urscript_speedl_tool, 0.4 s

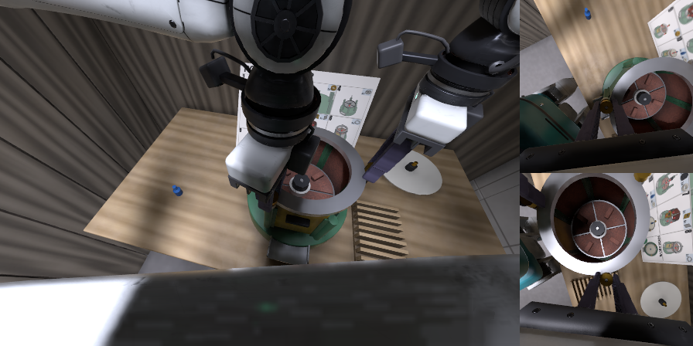R 233 288 204, 0 100 0, 56 1 83, 28. L 19 288 142, 0 100 0, 49 0 87, 28. Base. Head -3 56. Camera 525, 0 83 56, 100 0 0

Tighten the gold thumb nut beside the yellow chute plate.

speedl(in_tool([-0.001, -0.002, 0.001, 0.00, 0.00, 1.41]), a=5) # right
rq_move(204) # right
speedl(in_tool([0.000, 0.000, -0.001, 0.01, 0.02, 1.40]), a=5) # left
rq_move(205) # left
set_base([0.000, 0.000, 0.000])
set_head([0.00, 0.00])
